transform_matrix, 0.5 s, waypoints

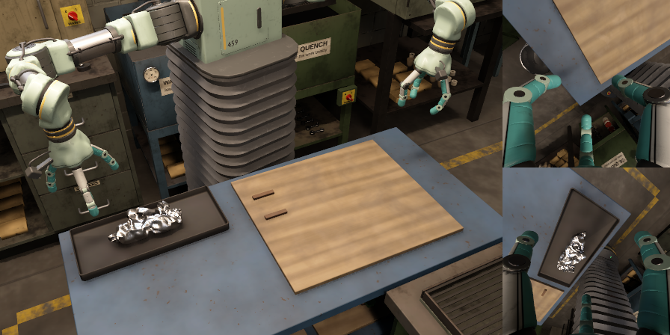R 355 -589 192, 1 7 -100, -99 16 0, 142, tips 0 -82 147, 71 41 146, -71 41 146. L 536 267 182, -5 -25 -97, -18 -95 26, 84, tips 0 50 147, 43 -25 147, -43 -25 147. Camera 1253 -711 921, -65 40 -64, 55 83 -4
right matrix: -0.157 -0.988 0.014 0.355 -0.985 0.157 0.074 -0.589 -0.075 -0.003 -0.997 0.192; gripper: 0.142; thumb: 0.000 -0.082 0.147; index: 0.071 0.041 0.146; middle: -0.071 0.041 0.146
left matrix: 0.981 -0.185 -0.052 0.536 -0.192 -0.949 -0.251 0.267 -0.002 0.256 -0.967 0.182; gripper: 0.084; thumb: 0.000 0.050 0.147; index: 0.043 -0.025 0.147; middle: -0.043 -0.025 0.147

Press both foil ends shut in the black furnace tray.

done
